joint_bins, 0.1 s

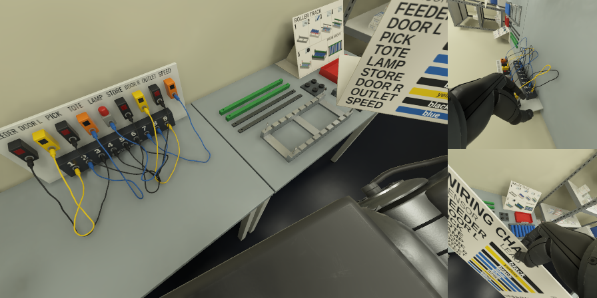R joints 5 126 -26 41 138 -81 -21, 288 -725 1403, -16 11 -98, 83 -52 -19, 0, tips 13 33 104, 18 43 105, 4 43 104, -11 42 102, -23 42 91. L joints 10 124 -65 127 62 26 -37, 344 430 1093, 63 24 -74, -36 93 0, 14, tips 13 -21 104, 13 -58 105, 6 -37 62, -9 -33 56, -18 -33 50. Torso joints 872. Base. Head -26 54. Camera 117 -33 1532, 52 -25 -81, -43 -90 0

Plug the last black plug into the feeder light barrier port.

132 132 122 140 126 134 144 0 128 128 128 128 128 128 128 128 128 128 128 128 128 128 128 128 128 128 128 128 128 128 44 128 128 128 128 128 128 128 128 128 128 128 128 128 128 128 128 128 128 128 128 128
